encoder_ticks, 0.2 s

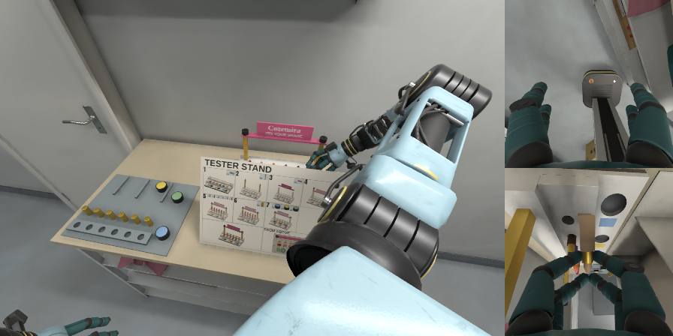R joints 9 108 -81 72 23 61 -42, 273 -623 133, 57 39 -72, -55 83 1, 10, tips 19 -15 131, 19 12 131, -19 7 129, -19 -7 129. L joints 49 47 -67 119 -118 96 -24, 383 149 119, 0 0 -100, 0 -100 0, 112, tips 19 66 131, 19 -66 131, -19 -66 131, -19 66 131. Torso joints 812. Base. Head -50 45. Camera 104 -65 665, 45 -55 -70, -77 -64 0
2153,3276,1128,2864,2308,2745,1569,10,19,-15,131,19,12,131,-19,7,129,-19,-7,129,2605,2578,1289,3407,711,3136,1771,112,19,66,131,19,-66,131,-19,-66,131,-19,66,131,812,0,0,2048,1475,2555

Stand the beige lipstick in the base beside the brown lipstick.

2203,3225,1023,2811,2472,2835,1494,0,19,-11,130,19,6,128,-19,6,129,-19,-6,129,2606,2578,1289,3407,710,3137,1771,112,19,66,131,19,-66,131,-19,-66,131,-19,66,131,812,0,0,2048,1474,2555
